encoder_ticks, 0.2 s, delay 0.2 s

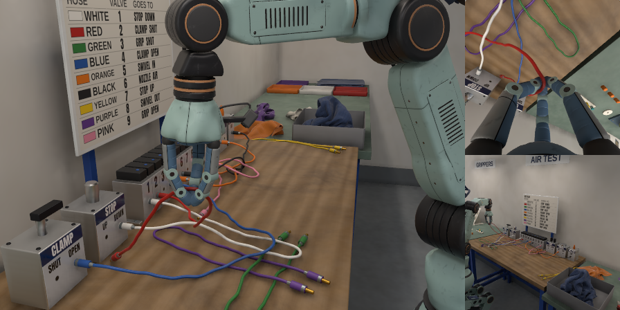R joints -37 5 78 -9 84 -62, 409 248 208, 5 1 -100, -16 99 0, 0, tips 0 -5 147, 4 4 149, -5 3 149. Torso joints 73. Base. Camera 175 803 461, 28 -91 -30, -96 -29 -1
1627,2102,2935,1943,3000,1339,0,0,-5,147,4,4,149,-5,3,149,73,0,0,2048

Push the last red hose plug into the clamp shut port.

1634,2099,2893,1944,3034,1264,56,0,27,123,-36,-20,105,35,-21,106,73,0,0,2048
